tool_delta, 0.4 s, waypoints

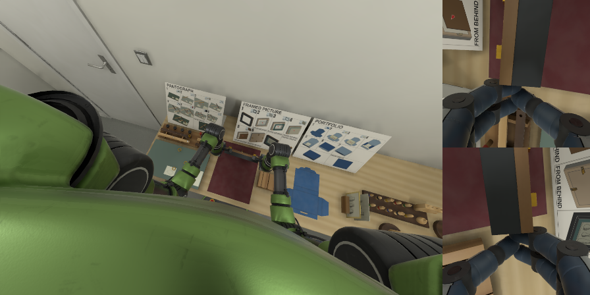R 239 874 283, -1 92 39, 30 -37 88, 0, tips 0 -5 145, 12 2 145, -12 4 146. L 6 873 363, 25 92 31, -30 38 -88, 0, tips 0 4 145, 12 -4 145, -12 -5 146. Base. Camera 1017, 0 92 39, 100 0 0

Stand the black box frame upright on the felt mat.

R500554516500500500500t500501500i500501501m500500500 L500447516500500500500t500499499i500500501m500501500 B500500500
